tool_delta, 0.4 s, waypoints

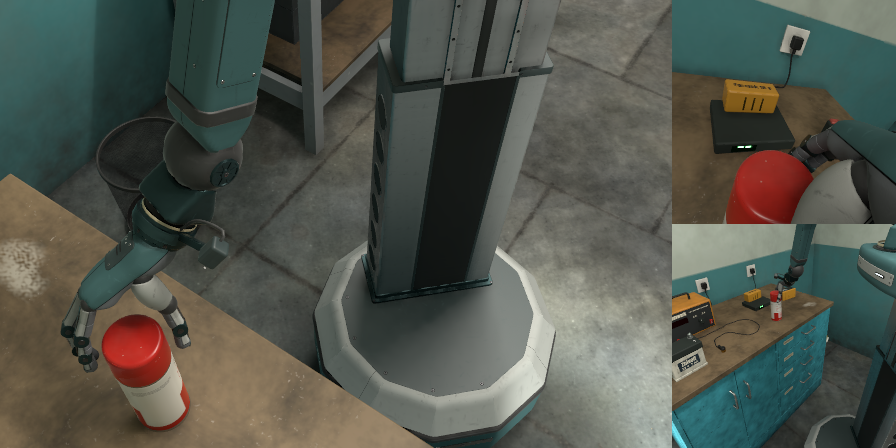R -217 718 365, 9 93 -36, -97 0 -24, 83, tips 15 -2 125, 21 96 125, 4 96 125. Camera 861, 0 80 59, 100 0 0

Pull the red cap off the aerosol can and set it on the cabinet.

R500500506500500500498t500502500i500497500m500498500
